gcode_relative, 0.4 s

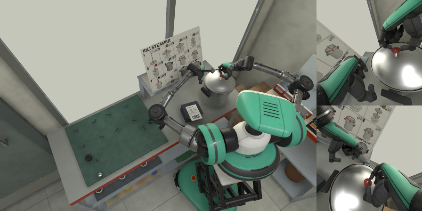R 507 -76 235, -6 16 -99, 98 20 -2, 11, tips 17 29 106, 18 65 107, 6 44 68, -10 41 60, -21 40 55. L 536 46 207, -11 -23 -97, -88 48 -1, 25, tips 16 -19 107, 16 -75 107, 6 -43 74, -10 -40 66, -21 -39 60. Base. Camera -258 520 1252, 53 -12 -84, -22 -98 0

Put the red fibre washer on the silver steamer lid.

T1 G91 G1 X-0.4 Y-0.2 Z-26.0 A0.0 B0.0 C0.0 S8.5
